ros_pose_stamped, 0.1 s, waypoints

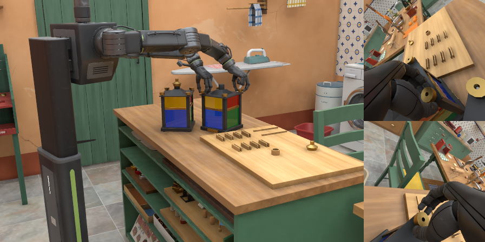R 706 -270 194, 0 0 -100, 49 -87 0, 25, tips 10 20 104, 20 58 105, 5 58 105, -8 33 52, -18 33 47. L 563 -164 193, 0 1 -100, -6 100 1, 24, tips 15 -22 104, 19 -58 105, 5 -58 105, -8 -34 53, -17 -33 47. Base. Camera -747 -1564 572, 62 74 -26, 76 -65 -3
right_pose: {position: {x: 0.7056, y: -0.2702, z: 0.1944}, orientation: {x: 0.967, y: 0.255, z: -0.001, w: 0.002}}
right_gripper: {position: 0.0253}
right_thumb: {thumb_x: 0.0104, thumb_y: 0.0202, thumb_z: 0.1039}
right_index: {index_x: 0.0200, index_y: 0.0583, index_z: 0.1051}
right_middle: {middle_x: 0.0047, middle_y: 0.0578, middle_z: 0.1046}
right_ring: {ring_x: -0.0083, ring_y: 0.0335, ring_z: 0.0519}
right_little: {little_x: -0.0180, little_y: 0.0333, little_z: 0.0466}
left_pose: {position: {x: 0.5626, y: -0.1638, z: 0.1930}, orientation: {x: 0.031, y: -0.999, z: -0.006, w: 0.001}}
left_gripper: {position: 0.0239}
left_thumb: {thumb_x: 0.0146, thumb_y: -0.0218, thumb_z: 0.1044}
left_index: {index_x: 0.0193, index_y: -0.0582, index_z: 0.1052}
left_middle: {middle_x: 0.0054, middle_y: -0.0584, middle_z: 0.1050}
left_ring: {ring_x: -0.0078, ring_y: -0.0337, ring_z: 0.0526}
left_little: {little_x: -0.0174, little_y: -0.0328, little_z: 0.0474}
base: {forward: 0.0000, left: 0.0000, turn_left: 0.000}

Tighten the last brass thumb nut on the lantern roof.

right_pose: {position: {x: 0.7031, y: -0.2702, z: 0.1951}, orientation: {x: 0.748, y: 0.664, z: -0.001, w: -0.002}}
right_gripper: {position: 0.0270}
right_thumb: {thumb_x: 0.0113, thumb_y: 0.0198, thumb_z: 0.1041}
right_index: {index_x: 0.0200, index_y: 0.0586, index_z: 0.1051}
right_middle: {middle_x: 0.0047, middle_y: 0.0590, middle_z: 0.1045}
right_ring: {ring_x: -0.0086, ring_y: 0.0337, ring_z: 0.0520}
right_little: {little_x: -0.0178, little_y: 0.0333, little_z: 0.0467}
left_pose: {position: {x: 0.5589, y: -0.1642, z: 0.1938}, orientation: {x: 0.474, y: -0.880, z: -0.001, w: 0.002}}
left_gripper: {position: 0.0255}
left_thumb: {thumb_x: 0.0147, thumb_y: -0.0203, thumb_z: 0.1044}
left_index: {index_x: 0.0192, index_y: -0.0586, index_z: 0.1051}
left_middle: {middle_x: 0.0054, middle_y: -0.0598, middle_z: 0.1050}
left_ring: {ring_x: -0.0078, ring_y: -0.0337, ring_z: 0.0531}
left_little: {little_x: -0.0171, little_y: -0.0328, little_z: 0.0475}
base: {forward: 0.0000, left: -0.0002, turn_left: 0.000}
